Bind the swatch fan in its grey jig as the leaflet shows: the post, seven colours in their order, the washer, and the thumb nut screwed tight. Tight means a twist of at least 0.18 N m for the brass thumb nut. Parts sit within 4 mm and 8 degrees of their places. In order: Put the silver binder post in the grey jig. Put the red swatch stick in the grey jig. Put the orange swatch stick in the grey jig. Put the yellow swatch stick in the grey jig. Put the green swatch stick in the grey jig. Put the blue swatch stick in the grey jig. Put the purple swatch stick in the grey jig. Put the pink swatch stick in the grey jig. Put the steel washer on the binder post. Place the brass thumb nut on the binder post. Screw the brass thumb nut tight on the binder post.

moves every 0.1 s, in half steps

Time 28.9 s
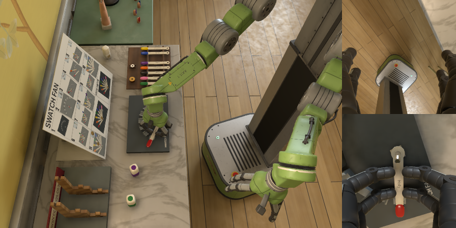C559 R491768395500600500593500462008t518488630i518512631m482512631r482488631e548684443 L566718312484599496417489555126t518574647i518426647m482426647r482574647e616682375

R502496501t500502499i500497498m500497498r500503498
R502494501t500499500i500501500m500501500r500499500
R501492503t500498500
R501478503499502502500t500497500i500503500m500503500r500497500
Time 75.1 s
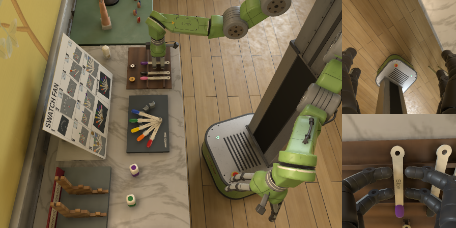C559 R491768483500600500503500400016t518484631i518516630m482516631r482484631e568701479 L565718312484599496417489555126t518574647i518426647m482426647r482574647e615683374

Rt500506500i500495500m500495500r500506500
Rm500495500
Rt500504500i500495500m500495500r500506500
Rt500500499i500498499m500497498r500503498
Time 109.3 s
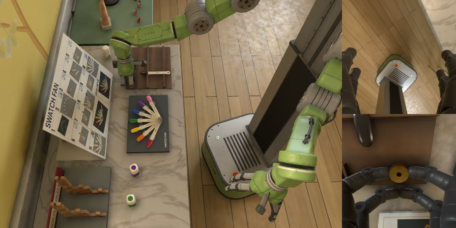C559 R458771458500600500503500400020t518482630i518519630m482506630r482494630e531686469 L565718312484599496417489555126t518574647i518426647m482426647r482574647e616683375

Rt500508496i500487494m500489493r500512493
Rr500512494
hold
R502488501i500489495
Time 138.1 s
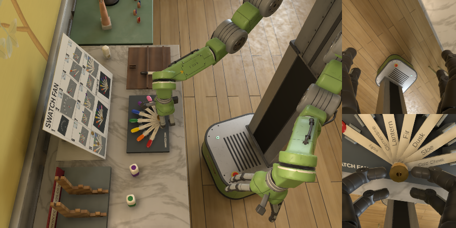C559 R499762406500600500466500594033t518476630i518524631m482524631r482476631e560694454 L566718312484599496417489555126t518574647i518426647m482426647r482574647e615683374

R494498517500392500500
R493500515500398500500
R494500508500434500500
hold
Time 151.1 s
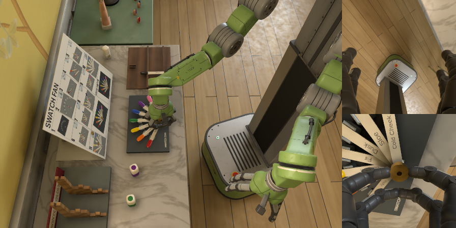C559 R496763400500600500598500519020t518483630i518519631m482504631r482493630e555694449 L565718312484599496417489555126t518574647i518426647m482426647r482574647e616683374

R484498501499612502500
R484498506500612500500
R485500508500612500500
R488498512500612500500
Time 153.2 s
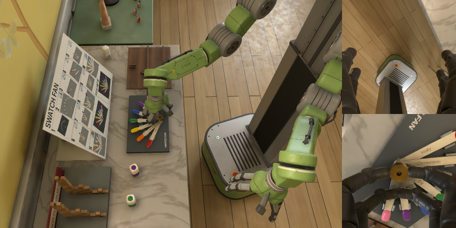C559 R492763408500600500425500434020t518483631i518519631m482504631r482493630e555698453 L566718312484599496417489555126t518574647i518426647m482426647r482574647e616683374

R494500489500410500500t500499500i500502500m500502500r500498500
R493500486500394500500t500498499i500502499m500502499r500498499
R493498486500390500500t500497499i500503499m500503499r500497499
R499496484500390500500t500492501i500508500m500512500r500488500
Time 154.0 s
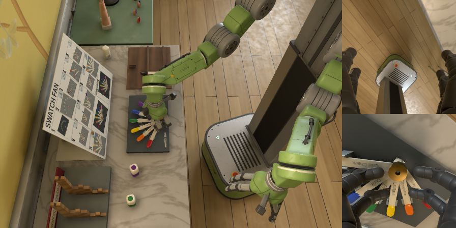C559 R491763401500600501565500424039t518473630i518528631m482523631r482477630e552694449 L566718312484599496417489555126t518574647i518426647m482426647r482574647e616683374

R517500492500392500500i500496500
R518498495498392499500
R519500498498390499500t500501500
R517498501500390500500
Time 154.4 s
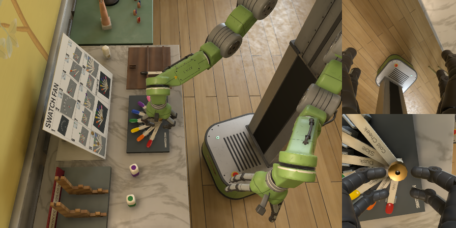C559 R495763400500600500600500493033t518475631i518524630m482524631r482476630e554694449 L566718312484599496417489555126t518574647i518426647m482426647r482574647e616683374

R519500507500390500500
R518498508500390500500
R516498512500390500500
R513500515500390500500
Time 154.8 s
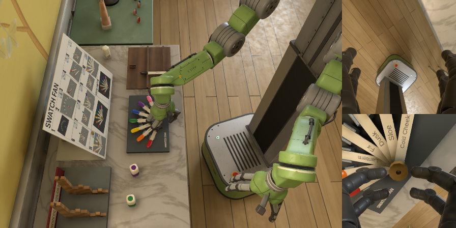C559 R498763401500600500574500568032t518476631i518524630m482524631r482476630e557695451 L566718312484599496417489555126t518574647i518426647m482426647r482574647e615683374

R510500516500390500500
R507500519500390500500
R504498520500390500500
R501498521500392500500
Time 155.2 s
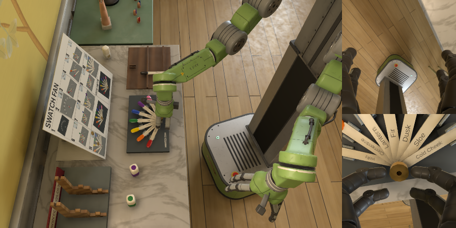C559 R500763404500600500502500600032t518476631i518524630m482524631r482476630e560695453 L566718312484599496417489555126t518574647i518426647m482426647r482574647e615683374

R498498519500392500500
R494500517500390500500
R493500515501398498500
R495498511500434500500
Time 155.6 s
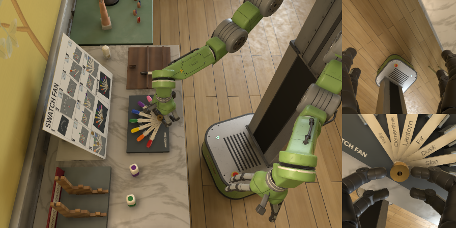C559 R499763407500600500437500578032t518476631i518524630m482524631r482476630e560694454 L566718312484599496417489555126t518574647i518426647m482426647r482574647e615683374

R497498505
R501498503500496500500
hold
hold
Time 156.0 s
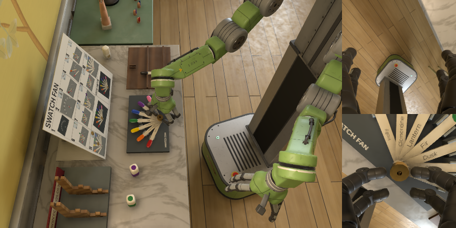C559 R498763408500600500423500564032t518476631i518524630m482524631r482476630e560694455 L566718312484599496417489555126t518574647i518426647m482426647r482574647e615683374

R503500499500512500500
R504500497500522500500
R501498498500518500500
hold
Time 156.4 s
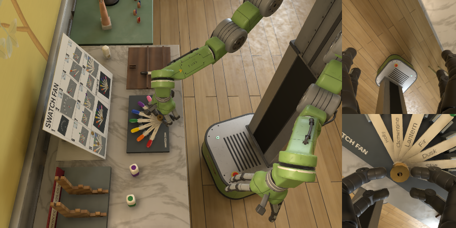C559 R498763408500600500430500572032t518476631i518524630m482524631r482476630e559694454 L566718312484599496417489555126t518574647i518426647m482426647r482574647e615683374

hold
hold
Rt500505500i500495500m500495500r500505500
hold
Ri500495500m500495500
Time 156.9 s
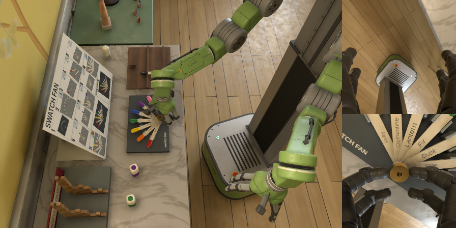C559 R498763408500600500431500572026t518479631i518521631m482521631r482479630e559694454 L566718312484599496417489555126t518574647i518426647m482426647r482574647e615683374

Rt500503500i500495500m500495500r500505500
Ri500501500m500495500r500505500
Rt500498500i500501500m500495500
Rm500495500r500505501
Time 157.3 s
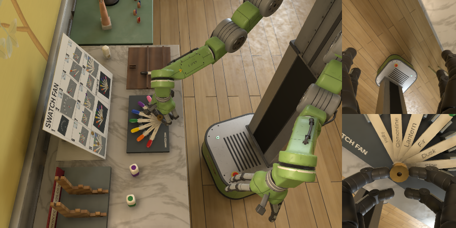C559 R498763408500600500431500572025t518480631i518521631m482515631r482485630e559694454 L566718312484599496417489555126t518574647i518426647m482426647r482574647e615683374

Rm500495500r500505501
Rm500495500r500505500
Rm500495500r500506500
Rm500495500r500506500
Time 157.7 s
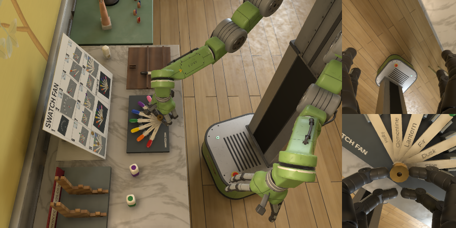C559 R498763408500600500431500572026t518479631i518521631m482509631r482491631e559694454 L566718312484599496417489555126t518574647i518426647m482426647r482574647e615683374

Rm500495500r500505500
Rt500505499i500495498m500496498r500504498
Rt500512495i500486493m500489492r500511491
Rt500516492i500479488m500482486r500518485
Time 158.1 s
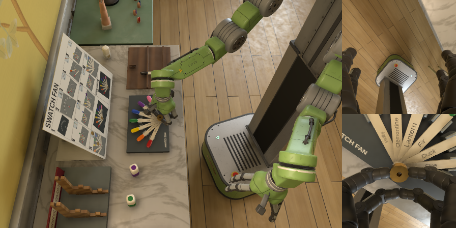C559 R498763408500600500431500572021t518482630i518519630m482506630r482494630e559694454 L566718312484599496417489555126t518574647i518426647m482426647r482574647e615683374

Rt500515492i500478487m500481486r500520485
Rt500515492i500477487m500481487
hold
hold
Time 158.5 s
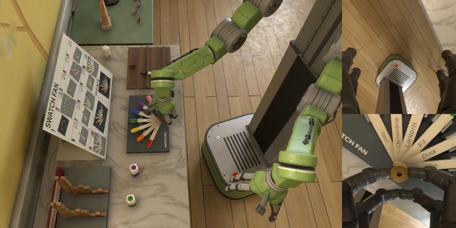C559 R498763408500600500431500572019t518484630i518518630m482505629r482495629e559694454 L566718312484599496417489555126t518574647i518426647m482426647r482574647e616683374

hold
R502498501500508500500
R504498500500518500500
R505498498499536502500
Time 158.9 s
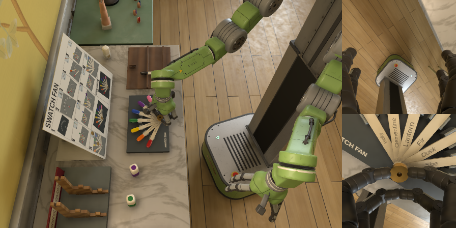C559 R498763407500600500438500578019t518484630i518518630m482505629r482495629e559694454 L566718312484599496417489555126t518574647i518426647m482426647r482574647e616683374

R506498496499552502500
R505498494500560500500
R503498493500562500500
R503498493500562500500
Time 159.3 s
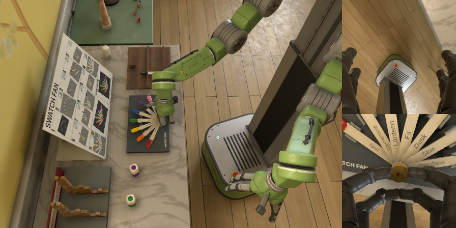C559 R499763406500600500477500597019t518484630i518518630m482505629r482495629e559695454 L566718312484599496417489555126t518574647i518426647m482426647r482574647e616683374

R503498493500558500500
R502498496500536500500
hold
R502498501499502502500
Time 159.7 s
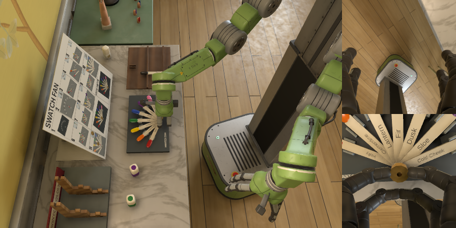C559 R499763405500600500498500600019t518484630i518518630m482505629r482495629e559695453 L566718312484599496417489555126t518574647i518426647m482426647r482574647e616683374

hold
hold
R501498498500526500500
R500498496500550500500
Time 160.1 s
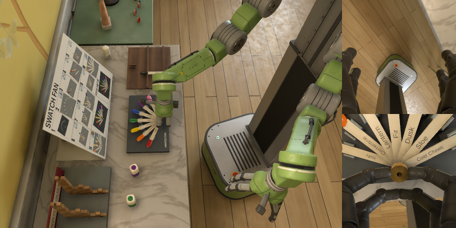C559 R499763404500600500511500599019t518484630i518518630m482505629r482495629e559695453 L566718312484599496417489555126t518574647i518426647m482426647r482574647e616683374

R499498493500562500500
R499498493500560500500
R500498496500552500500
R499498497500542500500
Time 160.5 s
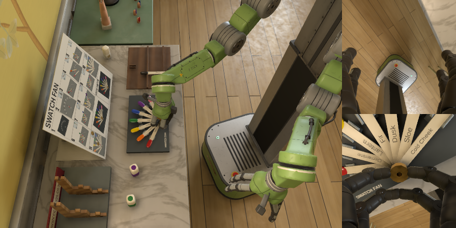C559 R499763402500600500549500587019t518483630i518518630m482505629r482495629e558695452 L565718312484599496417489555126t518574647i518426647m482426647r482574647e616683374

R498498499500532500500
R500498500500522500500
R502498501500512500500
hold
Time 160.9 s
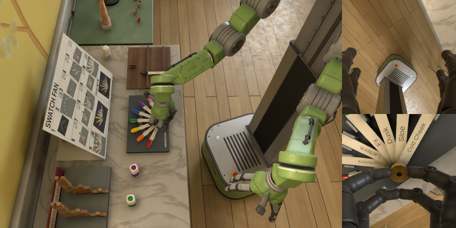C559 R498763402500600500560500580019t518484630i518518630m482505629r482495629e558695451 L566718312484599496417489555126t518574647i518426647m482426647r482574647e616683374

hold
R500498500500516500500
R498498499500530500500
R498498499502530501500
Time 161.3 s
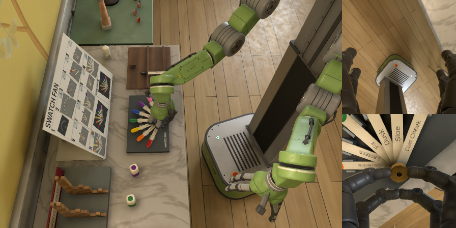C559 R498763401500600500570500571019t518484630i518518630m482505629r482495629e557695451 L566718312484599496417489555126t518574647i518426647m482426647r482574647e616683375

R500498500501524503500
R500498500499520502500t500515490i500478488r500520486
R499498502500520500500
R499498502500520500500
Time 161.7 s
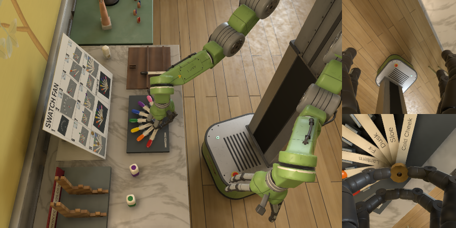C559 R497763401500600500580500560019t518484630i518518630m482505629r482495629e557695450 L566718312484599496417489555126t518574647i518426647m482426647r482574647e616683374

R500498500500520500500
R500498500500516500500
R501498503500512500500
R501498503500510500500
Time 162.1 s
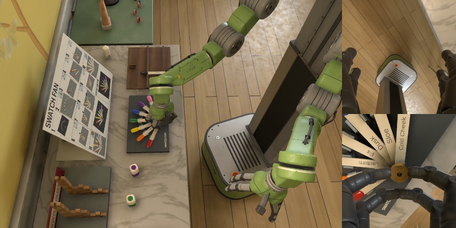C559 R497763401500600500586500551019t518484630i518518630m482505629r482495629e556695450 L565718312484599496417489555126t518574647i518426647m482426647r482574647e616683375

R502498501500510500500
R502498501500510500500
R501498503500510500500
hold
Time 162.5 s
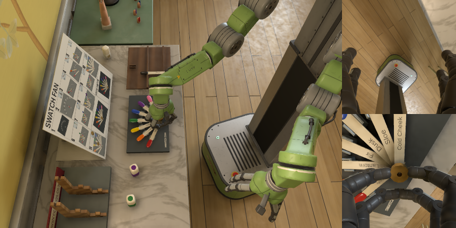C559 R497763401500600500589500546019t518484630i518518630m482505629r482495629e556695450 L565718312484599496417489555126t518574647i518426647m482426647r482574647e616683375

hold
R502498501499506502500
R502498501499510502500
R502498501500510500500
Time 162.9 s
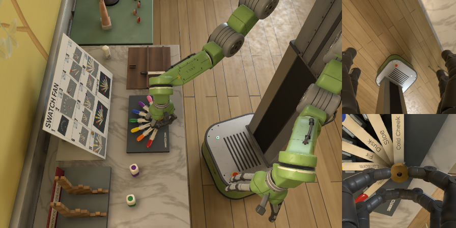C559 R496763401500600500591500542019t518484630i518518630m482505629r482495629e556695450 L566718312484599496417489555126t518574647i518426647m482426647r482574647e616683375

R499498502500510500500
R499498502500512500500
R502498501500512500500
R502498501500510500500
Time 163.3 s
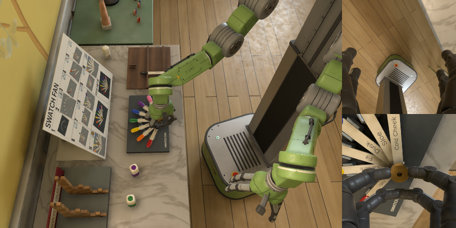C559 R496763400500600500593500536019t518484630i518518630m482505629r482495629e556695450 L566718312484599496417489555126t518574647i518426647m482426647r482574647e616683375

R502498501500510500500
R499498502500512500500
R501498503500510500500
R502498501
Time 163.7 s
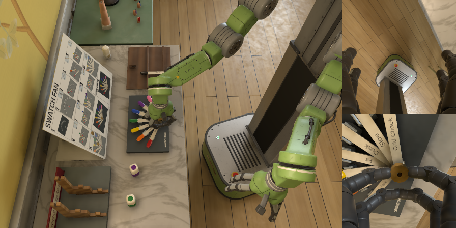C559 R496763400500600501595500530019t518484630i518518630m482505629r482495629e555695449 L566718312484599496417489555126t518574647i518426647m482426647r482574647e616683375

hold
hold
R501498503499506502500
R501498503499510502500
R500498500500512500500
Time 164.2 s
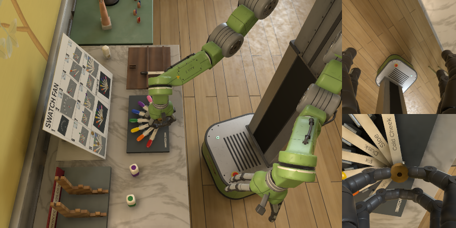C559 R496763400499600500596500527019t518484630i518518630m482505629r482495629e556695449 L566718312484599496417489555126t518574647i518426647m482426647r482574647e616683375

R500498500500512500500
R501498503500510500500
R501498503500510500500
R499498502500512500500
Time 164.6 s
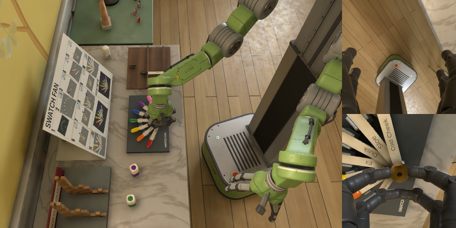C559 R495763400500600500598500520019t518484630i518518630m482505629r482495629e555694449 L566718312484599496417489555126t518574647i518426647m482426647r482574647e616683374

R500498500500512500500
R502498501500510500500
R501498503500510500500
hold
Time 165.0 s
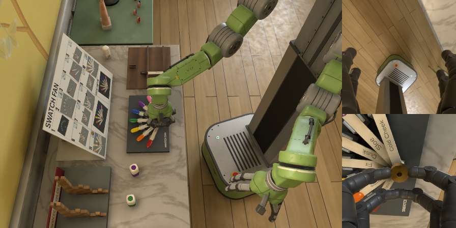C559 R495763400500600501599500513019t518484630i518518630m482505629r482495629e555694449 L566718312484599496417489555126t518574647i518426647m482426647r482574647e616683374

R502498501
hold
hold
R501498503499506502500
R501498503499510502500
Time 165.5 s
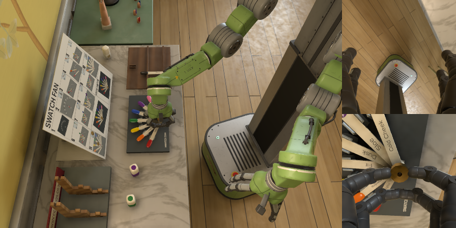C559 R495763400500600501599500512019t518484630i518518630m482505629r482495629e555694449 L566718312484599496417489555126t518574647i518426647m482426647r482574647e616683375

R499498502500512500500
R499498502500512500500
R501498503500512500500i499478488
R502498501500510500500i499478488
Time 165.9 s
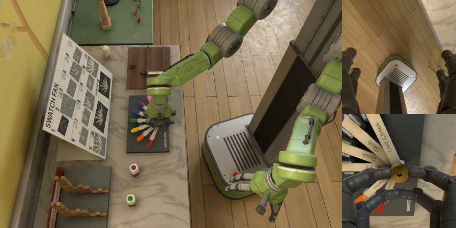C559 R495763400500600500600500504019t518484630i518518630m482505629r482495629e555694449 L566718312484599496417489555126t518574647i518426647m482426647r482574647e616683374

R500498500500510500500i499477488
R499498502500510500500i499477488
R501498503500512500500i499478488
R501498503500512500500i499477488
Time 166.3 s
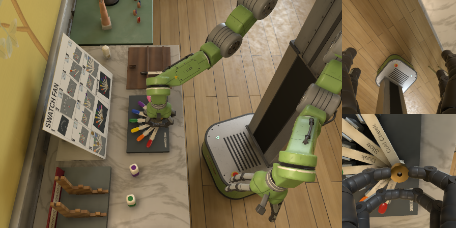C559 R494763400500600501600500498019t518484630i518519630m482505629r482495629e554694449 L566718312484599496417489555126t518574647i518426647m482426647r482574647e616683374

Ri499477487
R502498501i498477487
Ri498477487
Ri498477487
Ri498477487
Ri498477487
Ri498477487
Ri498477487
Ri498477487
Ri498477487
Ri498477487
Ri498477487
Ri498477487
Ri498477487
Ri498477487
Ri498477487
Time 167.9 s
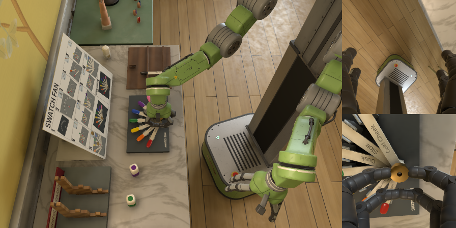C559 R494763400500600501600500495019t518484630i518519630m482505629r482495629e554694449 L566718312484599496417489555126t518574647i518426647m482426647r482574647e616683374

Rt501515491i498477487
Ri498477487
Rt500511493i498482491m500485490r500515490
Rt499505498i499493498m500494497r500506497
R501496503t499500500i500500501m500500501r500500501
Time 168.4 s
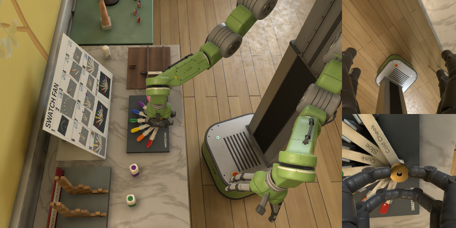C559 R494763400500600501600500495020t518483630i518519631m482505629r482495630e554694449 L566718312484599496417489555126t518574647i518426647m482426647r482574647e616683374

R501494503t500499500i500501500m500501500r500499500
R502492501t500498499i500501499m500502499r500499499
R502484501t500498499i500502499m500502499r500498499
R501474503499502502500t500496499i500505499m500507500r500493500
